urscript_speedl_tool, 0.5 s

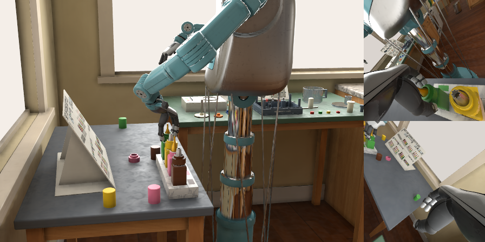R -55 310 2113, 0 100 0, -87 0 -49, 35, tips 16 22 124, 21 72 126, 4 72 125. L -47 463 1485, -1 100 0, -59 -1 -81, 53, tips 15 -13 124, 21 -81 126, 4 -81 125. Base. Camera 588, 0 26 96, 100 -1 0

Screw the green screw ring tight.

speedl(in_tool([0.000, 0.000, 0.000, 0.00, 0.00, 0.00]), a=5) # right
rq_move(161) # right
set_thumb([0.000, 0.000, 0.000]) # right
set_index([0.000, 0.000, 0.000]) # right
set_middle([0.000, 0.000, 0.000]) # right
speedl(in_tool([-0.004, 0.000, 0.000, -0.01, 0.01, -1.64]), a=5) # left
rq_move(114) # left
set_thumb([0.000, 0.000, 0.000]) # left
set_index([0.000, 0.000, 0.000]) # left
set_middle([0.000, 0.000, 0.000]) # left
set_base([0.000, 0.000, 0.000])
